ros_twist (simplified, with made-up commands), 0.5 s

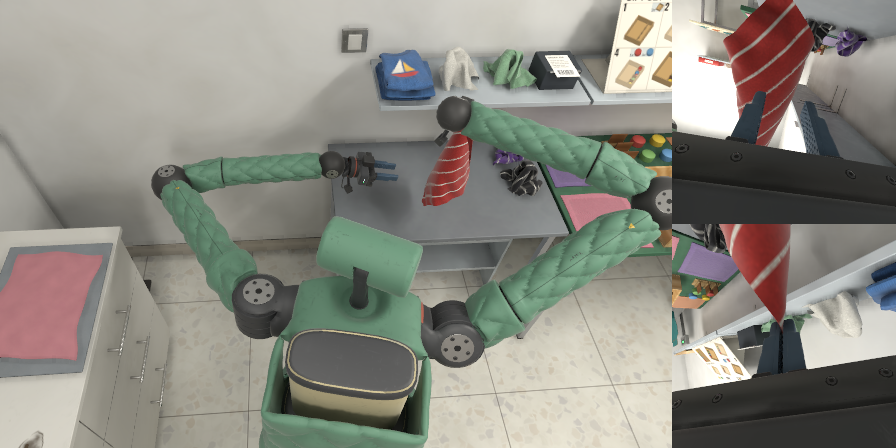R 676 -242 1198, 76 -31 -57, 38 92 0, 2. L 654 -60 946, 21 -95 -21, 98 22 -1, 40. Base. Camera -488 7 2120, 61 6 -79, 14 -99 3

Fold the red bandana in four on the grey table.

right_twist: {linear: {x: 0.000, y: 0.000, z: 0.000}, angular: {x: 0.00, y: 0.00, z: 0.00}}
right_gripper: {position: 0.000}
left_twist: {linear: {x: 0.000, y: 0.000, z: 0.000}, angular: {x: 0.00, y: 0.00, z: 0.00}}
left_gripper: {position: 0.040}
cmd_vel: {linear: {x: 0.000, y: 0.000}, angular: {z: 0.000}}
